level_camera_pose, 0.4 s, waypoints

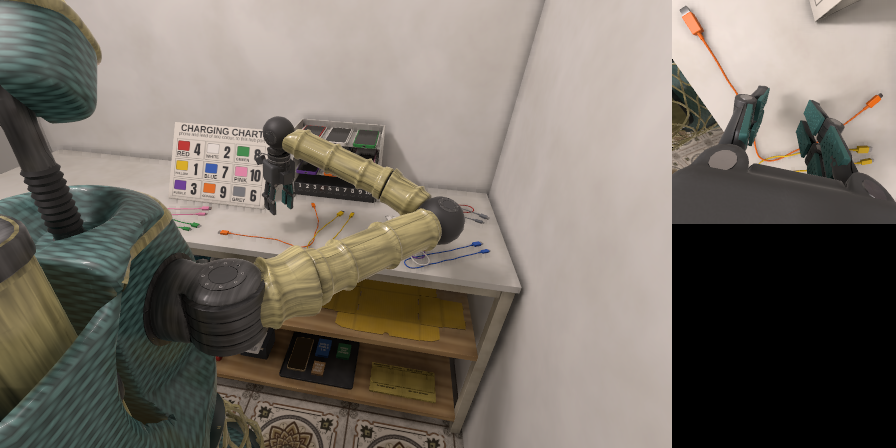R -162 545 966, -7 99 8, 77 0 64, 48. Base. Camera 1392, 1 54 84, 100 -3 0
R460636492493599508577500564048 B500500500

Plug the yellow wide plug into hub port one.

R483636500498600510598500521048
